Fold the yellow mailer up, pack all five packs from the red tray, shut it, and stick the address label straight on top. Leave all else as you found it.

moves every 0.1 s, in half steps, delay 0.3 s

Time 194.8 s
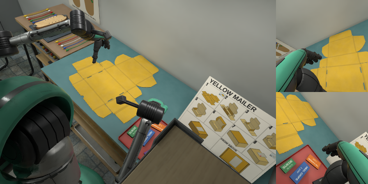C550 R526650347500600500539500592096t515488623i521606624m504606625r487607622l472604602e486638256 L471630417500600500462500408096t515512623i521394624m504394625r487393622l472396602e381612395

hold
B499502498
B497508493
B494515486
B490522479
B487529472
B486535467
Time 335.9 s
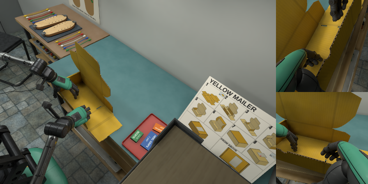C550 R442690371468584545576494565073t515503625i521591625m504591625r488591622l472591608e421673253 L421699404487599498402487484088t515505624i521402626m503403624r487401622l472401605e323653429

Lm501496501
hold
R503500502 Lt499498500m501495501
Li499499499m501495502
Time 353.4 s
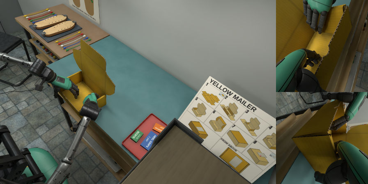C550 R466696389541581541430500571045t515530624i521596626m504584625r488579622l473570610e439670277 L421699405491600499402491485088t515505625i521401625m504401625r487401622l472401605e321653429

Lm501509503
Ri500501500
Rt499501500
Rt499501500
Rt500502500i500501500
Rt500502500
Rt500502500
Rt500502500i500501500
Rt500502500
Rt500502500
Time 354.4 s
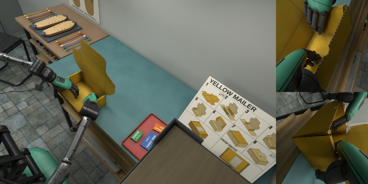C550 R466696389541581541430500571042t515534624i521599626m504584625r488579622l473570610e439670277 L421699405491600499402491484088t515505625i521401625m504401625r487401622l472401605e321653429

Rt500502500
Rt500502500
Rt500502500
Rt500502500 Lm500509502
Rt500502500
Rt500502500
Rt500504498i500497501m500498500r500508500l500518500
Rt502516493i500490502m500494499l500519500 Lm500508502
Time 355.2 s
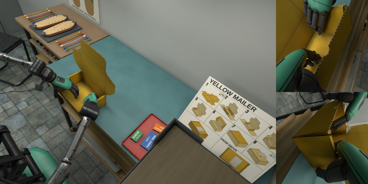C550 R466696389541581541430500571038t515539624i521600626m504584625r488579622l473570610e439670277 L421699405491600499402491484088t515505625i521401625m504401625r487401622l472401605e321653429

Rt503526486i500483502m500491498
Rt503526486i500485501m500490498l500503499
Rt503522489r500498500
Rt502518491i500496500m500492499r500496500
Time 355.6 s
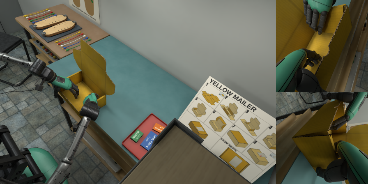C550 R466696389541581541430500571034t515542623i521596627m504584625r488585622l472585610e439670277 L421699405491600499402491485088t515505625i521401625m504402625r487401622l472401605e321653429

Rl500499500 Lt499500500m502506502
Rr500501500 Lm502505502
Ri500496500m500492499
hold
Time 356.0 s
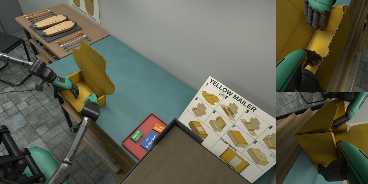C550 R467697388542581541430500572020t516548621i521584628m504580624r488584622l472588609e439670276 L421699405491600499402491484088t515505624i521401625m503403625r487401622l472401605e321653429

Rr500499500 Lm502505503
Rr500497500l500499500 Lm502504503
Lt500499500
Rr500501500
Rm501492498r500503500l500501500
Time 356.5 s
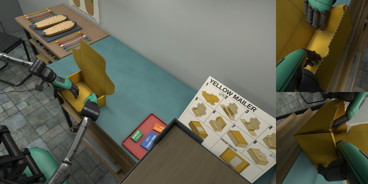C550 R467697388542581541430500571019t516547621i521584628m504580625r488584622l473586609e439670276 L421699405490600500402490484089t515505624i521401625m504403625r487401622l472401605e321653429

Lm502503502
Rr500499500
Rt502518491r500497500l500499500 Lm502503503
hold
Rm500492498r500501500 Lm502502503
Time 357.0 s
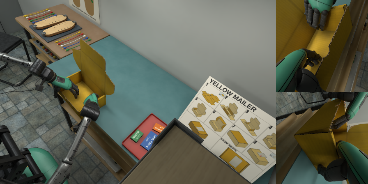C550 R467697388542581541430500571019t516547621i521584628m504580625r488585622l473587609e439670276 L421699405490600500402490484088t515505624i521401625m504403625r487401622l472401605e321653429

Rr500503500
Rl500501500
Rr500499500
Rr500496500 Lm501501502
Rl500499500
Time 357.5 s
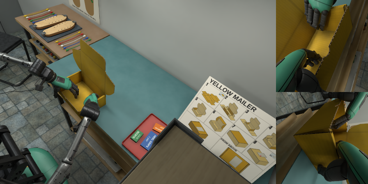C550 R467697388542581541430500571019t516547621i521584628m504579625r488584622l473586609e439670276 L421699405490600500402491484088t515505624i521401625m504403625r487401622l472401605e321653429

Rr500502500
Rt502517491
Rt502517492 Lt499501500
Rr500499500l500501500 Lm502500502
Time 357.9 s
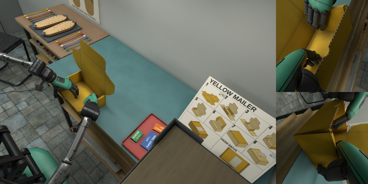C550 R467697388542581541430500571019t516547621i521583628m504579625r488582622l473586609e439670276 L421699405490600500402491484088t515505624i521401625m504402625r487401622l472401605e321653429

Rr500496500
Rm500492498l499500500
Rr500501500l500499500 Lt500499500
Rr500503500
hold
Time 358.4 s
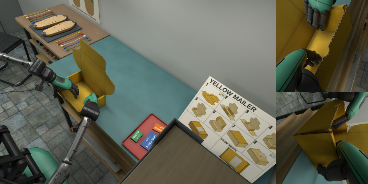C550 R467697388542581541430500571019t516547622i521583628m504579625r488583622l473586609e439670276 L421699405490600500402490484089t514506624i521401625m504402625r487401622l472401605e321653429

Rr500499500 Lm501500502
Rr500497500 Lm501499502
hold
Rr500502500
hold
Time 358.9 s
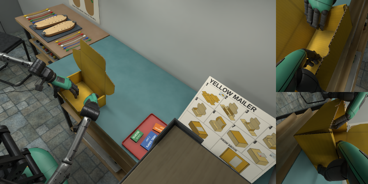C550 R467697388542581541430500571019t516547622i521583628m504579625r488584622l473585609e439670276 L421699405490600500402490484088t515505624i521401625m504402625r487401622l472401605e321653429

Rm500491498
Rt502516492r500498500
Rr500496500
Rr500497500
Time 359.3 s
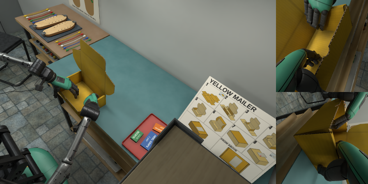C550 R467697388542581541430500572019t516547622i521583628m504579625r488584622l473585609e439670276 L421699405490600500402490484088t515505624i521401625m504402625r487401622l472401605e321653429

Rr500502500
Rt501516492 Lm502498502
hold
Rr500499500
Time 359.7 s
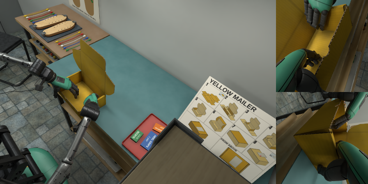C550 R467697388542581541430500571019t516547622i521583628m504579625r488582622l473585609e439670276 L421699405490600499402490484088t515505624i521401625m504402625r487401622l472401605e321653429

Rr500497500
Rt501516493
Rr500501500 Lm501498503
Rr500503500
Ri500497499r500502500l500499500
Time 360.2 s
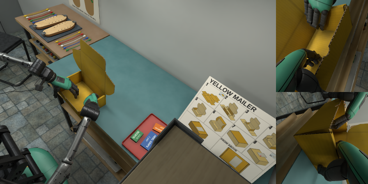C550 R467697388542581541430500571019t516547622i521583628m504579625r488583622l473585609e439670276 L421699405490600500402490484088t515505624i521401625m504402625r487401622l472401605e321653429

Rt502517492r500498500
Ri500497499m501491498r500496500
Rt502518492i500496500m501490498r500496500l500499500
Rr500496500 Lm502497502
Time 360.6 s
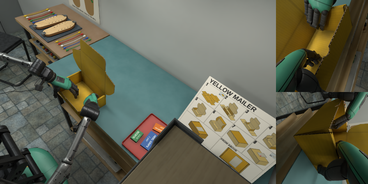C550 R467697388542581541430500571019t515547622i521582627m504578625r488584622l473585609e439670276 L421699405491600500402491484088t515505624i521401625m504402626r487401622l472401605e321653429

Rt501519491i500496499m500490497r500499500
Rt501520491i500495499m500489497r500499500
Rt501521491i500495499m500488497r500499500
Rt501523491i500493499m500487497r500496499 Lm501497501
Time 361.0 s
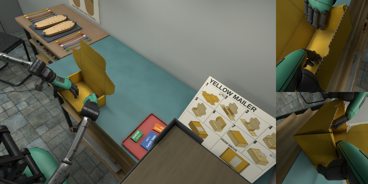C550 R467697388542581541430500572018t516547623i521581627m504578625r488580622l473584609e439670276 L421699405491600500402491484088t515505624i521401625m504402626r487401622l472401605e321653429

Rt502524491m500487497r500495499
Rt502524490i500494499m500487497
Rt502525488
Rt502525488r500501501
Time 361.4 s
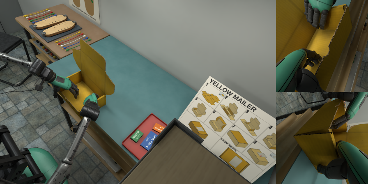C550 R467696388542581541430500572014t515548624i521578626m504576625r488577621l473583609e439670276 L421699405490600500402490484089t515505624i521401625m504401625r487401622l472401605e321653429

Lm502498502
Rm501489496r500502500
Rr500501500
hold
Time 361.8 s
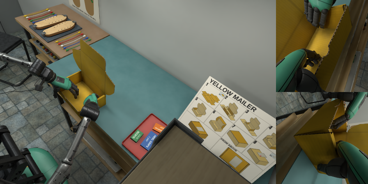C550 R467696388542581541430500572011t515549624i521576625m503574625r488575621l473583609e439670276 L420699405490600500402490484089t515505624i521401625m504401625r487401622l472401605e321653429

Rr500498500
hold
Rr500499500
R495504508t502522490i500499500r500502500
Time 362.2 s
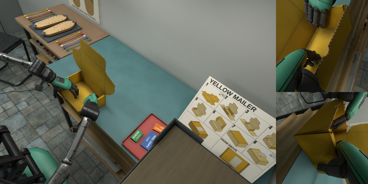C550 R467696388542581541430500572011t515549624i521576625m504574625r488576622l473583609e439670276 L420699405490600500402490484089t515505624i521401625m504401625r487401622l472401605e321653429

R496508510t501519492i500501500m500490497
R496514510t501517493i500502500m500491497
R494520510t501515493i500503500r500499500
R494526510t502515494m501493498r500498500
R495532508t502515494 Lm502499503
R496534507t503519492m501496500r500501500
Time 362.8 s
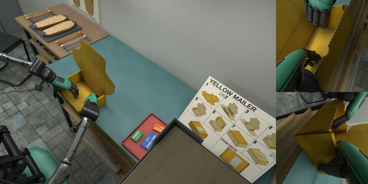C550 R467697388542581541430500572012t515549624i521577625m503574625r488577621l473583609e439670276 L420699405490600500402490484089t515505624i521401625m504401625r487401622l472401605e321653429

R498532506i500501500m500497500
Lm502500502
Rr500499500
Rt505519493 Lm502501502
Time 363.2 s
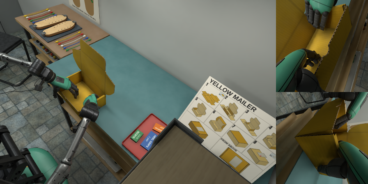C550 R466698388542581541431499572015t512546625i521579625m504572624r488575621l473583609e438670276 L420699405490600500402490484089t515505624i521401625m504400625r487401622l472401605e321653429

hold
Rr500501500 Lm502501502
Rt506524490i500498500m501496499 Lm502502502
Rt507532484i499493500m501494499
Rt507533483m500493498r500498500
Rt507533483i500494499 Lm502502502
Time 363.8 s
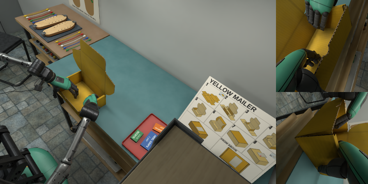C550 R466698388541582540431500572016t512546625i521580625m504572624r488575621l473583609e438670277 L420699405491600500402491484089t515505624i521401625m504400625r487401622l472401605e321653429

Lm502503502
Rr500502500
Ri500498500
hold
Rr500499500
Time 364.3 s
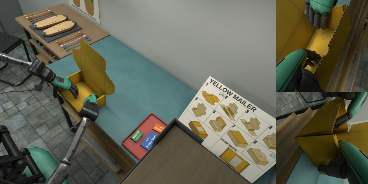C550 R466698388542582539431500573011t512547624i521574625m504572624r488574621l473583609e439670277 L420699405491600500402491484089t515505624i521401625m504400625r487401622l472401605e321653429

Rr500497500
Lm502504501
R498526506r500501500
R501516503r500503500
R504504500
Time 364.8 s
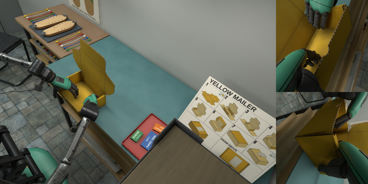C550 R466698388542582539431500573012t512547624i521575625m503572624r488574621l473583609e439670277 L420699405490600500402491484089t515505624i521401625m504400625r487401622l472401605e321653429

R506494499r500499500 Lm502504503
R507486497r500497500
R506486499i500496500m501491498 Lt501500500
Rt504529485i500491498m501485496r500496499
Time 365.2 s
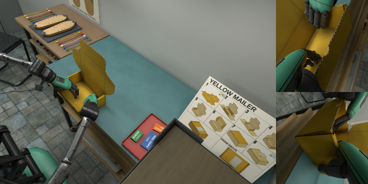C550 R467698388542582539431501572011t513548624i521575625m504573625r488577621l473583609e439670276 L420699405490600499402490484089t515505624i521401625m505401624r487401622l472401605e321653429

Rt502525487i500490498m500484496r500495499
Rt501524487m500484496 Lm501502503
Rt500525486r500496500
hold
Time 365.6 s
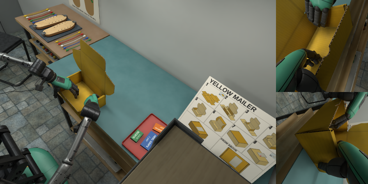C550 R468696387542582539430501572004t516553623i521573625m505572625r488573621l473583609e439669276 L421699405490600500402490484088t515505624i521401625m505402625r487401622l472401605e321653430

Lm500501503
Rt499526486r500496499 Lt499499500
hold
Lt499499501m501500503
R499496502t498524487i500497499m500488496
R500504500t497520490i500499500r501497500
R500510500t496518491i500501500m500489496
R500516500t496516492 Lm501500502
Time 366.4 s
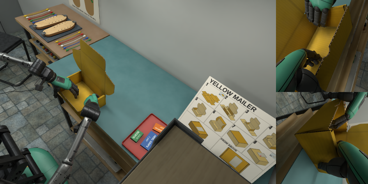C550 R468696387542581540430500571004t516552623i521571625m505571625r487571621l473583609e439669276 L421699405491600499402491484088t515505624i521401625m504403625r487401622l472401605e321653429

R502522501t496514493i500501500m500490497r500498499
R502528501t496514494i499502500
R502532501t497513494m500491497
R502532501t504516493m500493498 Lt500499499
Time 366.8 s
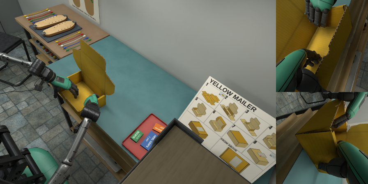C550 R467697387542581541430500571005t514552623i521572625m504571625r488571622l473583609e439669275 L420699405491600500402491484089t515505625i521401625m504401626r487401622l472401605e321653429

R502532501i500501500
Rt504515493
Rr500499500 Lt500501500
Rt504515494 Lm501502501
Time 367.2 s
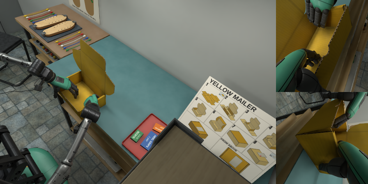C550 R467697387541582541430499572007t513551623i520574625m504570625r488571621l473583609e439670276 L420699405491600500402491484088t515504625i521401625m504400626r487401622l472401605e321653429

Lt500501500
Ri500501500
R502528501 L494524501
R502512501498500499500 L496508500498500506500
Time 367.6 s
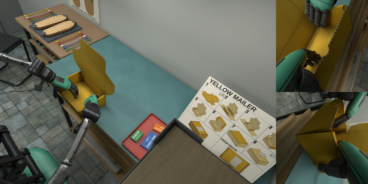C550 R467697387541582541430498572007t513550623i520575625m504570625r488571621l473583609e439670276 L420699405491600500402491484088t515504624i521401625m504401625r487401622l472401605e321653429

R502498501500500500500 L497494498500500500500
R502496501 L498492499498500499500m501504502
Rt502514494
Lm499499499
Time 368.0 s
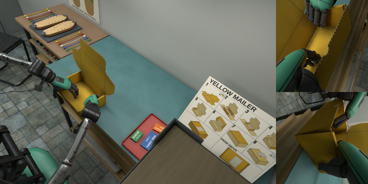C550 R467697387540582541430498572007t514551623i520576625m504570625r488571621l473583609e439670276 L420699404491600500402491484089t515505624i521401625m504400625r487401622l472401605e320653430

R499502497500500500500r500498500
B501500500
R500502500 B505500501
B511501502
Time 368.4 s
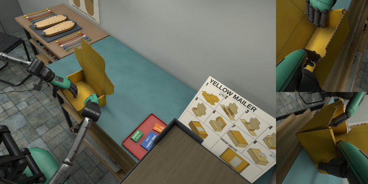C550 R468696388540582541430498572007t515552623i520576625m504571626r488572621l473583609e439669275 L420698404492600499402492484087t515505624i521401625m505403627r487401622l472401605e320653430

B519501504
B526502505
Rt500512495 B532502506
B535502507
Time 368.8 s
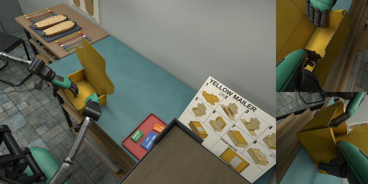C550 R469696389540582541430499571006t515552623i520576625m504571626r488571622l473583609e441669277 L421697406491600499402491484088t515505624i521401625m504402626r487401622l472401605e321653431

B537502507
Rt500509496i500501500 B537503507
Rt500511495 B536503507
Rt500512495i500499501 B533502506
